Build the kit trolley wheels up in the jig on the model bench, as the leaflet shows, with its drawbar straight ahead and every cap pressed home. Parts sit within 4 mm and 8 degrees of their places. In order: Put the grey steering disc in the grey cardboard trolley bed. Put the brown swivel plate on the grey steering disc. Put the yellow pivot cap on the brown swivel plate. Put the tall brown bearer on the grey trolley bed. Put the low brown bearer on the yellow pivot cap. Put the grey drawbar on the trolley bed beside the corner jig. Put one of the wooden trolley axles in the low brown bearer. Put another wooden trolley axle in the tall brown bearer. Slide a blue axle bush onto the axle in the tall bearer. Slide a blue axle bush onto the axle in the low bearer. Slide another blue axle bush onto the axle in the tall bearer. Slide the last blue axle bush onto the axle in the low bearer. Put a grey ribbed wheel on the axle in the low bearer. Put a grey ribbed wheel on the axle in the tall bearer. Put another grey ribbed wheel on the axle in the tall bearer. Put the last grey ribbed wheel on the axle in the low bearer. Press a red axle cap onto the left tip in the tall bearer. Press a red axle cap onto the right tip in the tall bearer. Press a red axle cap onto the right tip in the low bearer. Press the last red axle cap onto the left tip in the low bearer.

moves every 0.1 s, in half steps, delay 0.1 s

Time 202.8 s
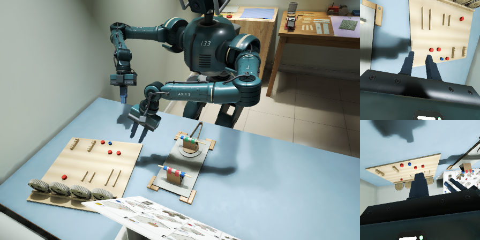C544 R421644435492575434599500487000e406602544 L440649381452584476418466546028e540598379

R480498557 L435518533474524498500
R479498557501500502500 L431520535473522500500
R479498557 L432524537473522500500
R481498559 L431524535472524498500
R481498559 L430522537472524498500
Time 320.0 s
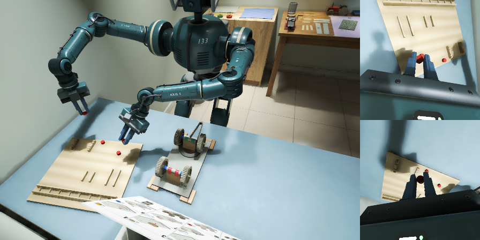C544 R381642417504600491590500543017e398575494 L432651380443576470426467559017e538604396

L567464480528478508500
L566464483528478508500
L563468482528478508500
L561476480528478508500e559492494
L553486481528478508500
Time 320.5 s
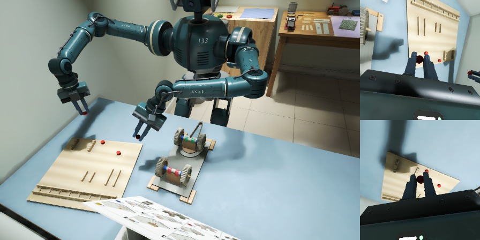C544 R381642417504600491590500543017e398576494 L449642375442578478420450532017e556602392

L546494481527478506500
L543498482527478506500
L543502482528478508500
L544502480528478508500
L544500480526478508500
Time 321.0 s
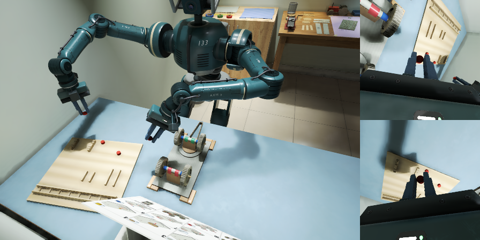C544 R381642417504600491590500543017e399576494 L461642370440579486420439502017e568605392

L544500480525478507500
L542500480527478506500
L542500480528478508500
L544500481526476508500
L544500481526478508500e540504508
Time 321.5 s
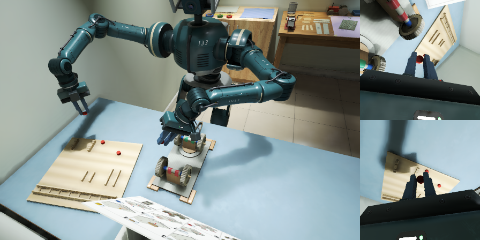C544 R381642417504600491590500543017e399576494 L473641365436577492428437470017e578608393

Re500494500 L543500482528478508500
L542498480528478508500
L542498480528478508500
L544502480528478508500
L542500480525478507500
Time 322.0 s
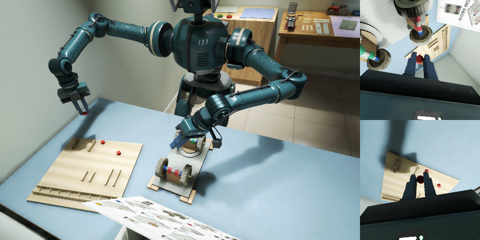C544 R382642417504600491590500543017e399576494 L484641360432573498441443442017e588609396

L544502480525478507500
L547506476526478508500
L553520470528478508500
L556532465526478508500
L550536467523480507500
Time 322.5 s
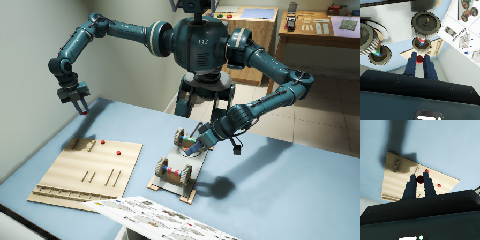C544 R382642417504600491590500543017e399576494 L497645354427568500459457420017e597613399

L543530469521484506500
L533522477514488504500
L522516484509492501500
L510506493504496501500
L503502497
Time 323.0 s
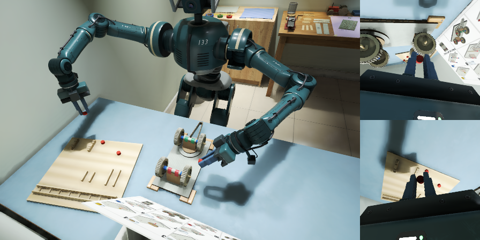C544 R382642417504600491590500543017e399576494 L505650348425566501469466411017e599616401

hold
hold
hold
B500504498
B500512493
B499521488
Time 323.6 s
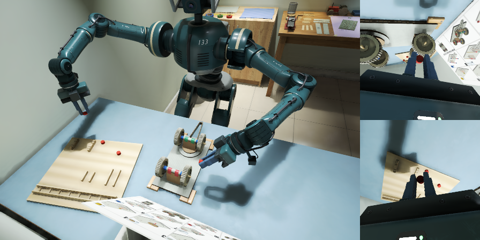C544 R382642417504599491590500543017e400576494 L505650347425566501468466412017e600616399

B499527484
B499530482
B500531481
B499530482
B499526485
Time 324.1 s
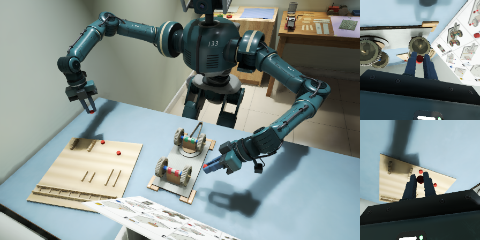C544 R391642419504600491593500537017e413576494 L509650341425566506463466414017e607616387

B499519489
B500510494
hold
hold
hold
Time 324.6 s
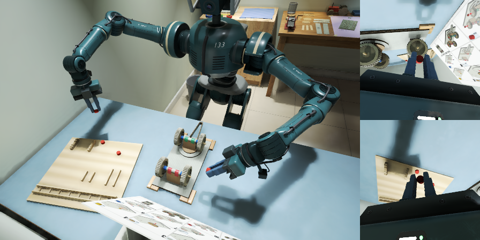C544 R394642419503600491594500535017e418576494 L510650339425566508461466415017e609616383

hold
hold
R505502509496502499500
R513504521489504497500
R521504533480508496500
R529506543475510495500
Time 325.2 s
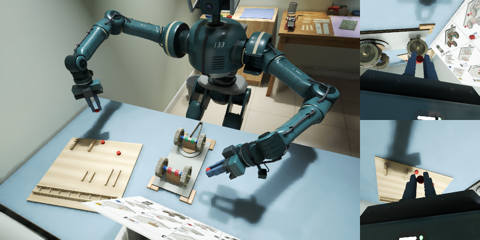C544 R395642422504599485594501533017e416575503 L510650339425566508461466415017e609616383

R536508552473512494500
R537510555470512493500
R537508555468512493500
R537508557468512493500
R539508557468512493500
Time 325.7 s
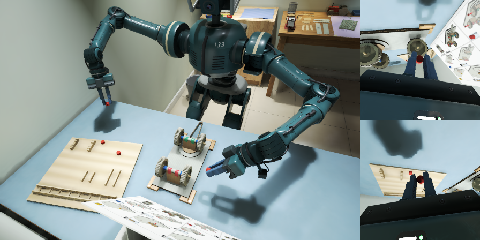C544 R404644436506591459598504521017e413583535 L510650340425566508461466415017e609616383

R539508555470512493500
R533508550475510493500
R530508541477508495500
R528506535479508494500e539684544
R530506534477506495500
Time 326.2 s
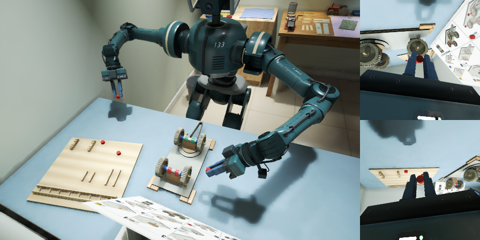C544 R413646449505577437599502511017e419622558 L510650340425566508461466415017e609616383

R533508529475504495500
R534510500481496500500
R531506460489486504500
R527504445493482504500
R521504447495484504500
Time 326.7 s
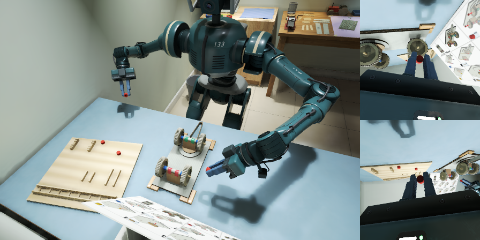C544 R422647447509566425599503515017e424636558 L510650339425566508461466415017e609616383

R516502453497484505500
R513502454497486505500e465464463
R513504450497486505500e476522445
R518504444497482505500e486564425
R519502441498480507500
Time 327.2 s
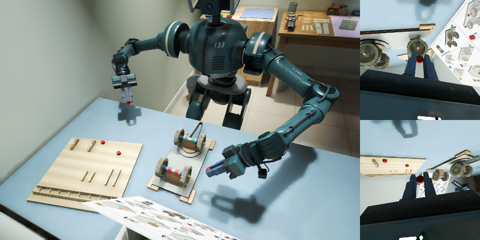C544 R427648434517564425595508529017e416636546 L510650340425566508461466415017e609616383

R524504431498478507500
R528504417496474508500
R531504408495472510500
R533506405495470510500
R533506405495470510500
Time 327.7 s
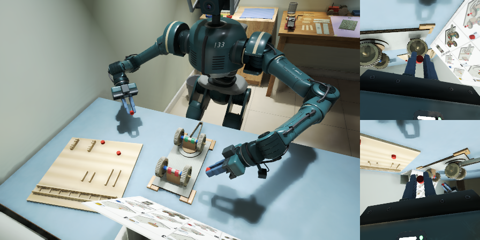C544 R434649414529564429585516550017e416647518 L510650339425566508461466415017e609616383

R533506407495470510500
R531506408497472509500
R531506408497472509500
R531506408495472510500 L496506499
R529506409495472510500 L491514499
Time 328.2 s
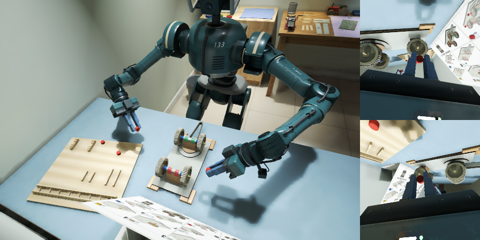C544 R443651389543565437566525570017e422646489 L510650339425566508461466415017e609616383

R529506409495470510500 L485524499
R531508408495470510500 L479530500
R533516414496474508500 L477532499
R534524424496480508500 L476534497
R534536443497488505500 L475534500
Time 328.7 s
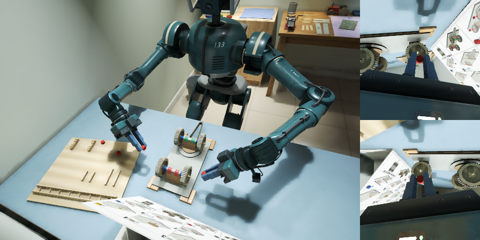C544 R452654365553566447543532584017e434637464 L505657339425566508461466415017e604620382

R533546464 L473530502
R524546482498500501500 L477522505
R516536491 L481512506
R511520494 L489504504
L496502501
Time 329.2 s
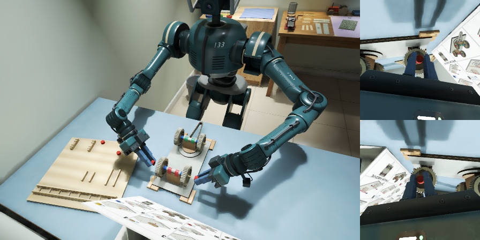C544 R459663358554567449539535585017e440639460 L499663340425566508461466415017e600622381

R500502500
hold
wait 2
R500502500
R502502499 L498500501
R506502498 L495502504
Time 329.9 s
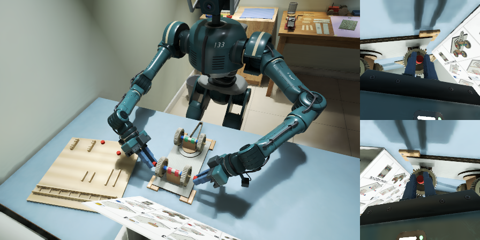C544 R460664358554567448539535585017e440639460 L499663340425566508461466415017e600622381

R506500498 L493502504
R506502498 L493502504
R506502498 L495502504501498497500
R506502498 L495502504
L497500503500500500500
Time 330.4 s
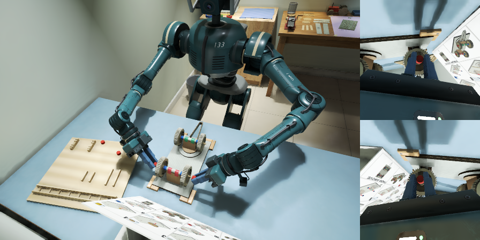C544 R461664357554567448539534585017e441639460 L498664341426566507461466414017e599622381

hold
L500500500
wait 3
R502500499501500497500 L498500501
R504500499 L496500501
L494500502
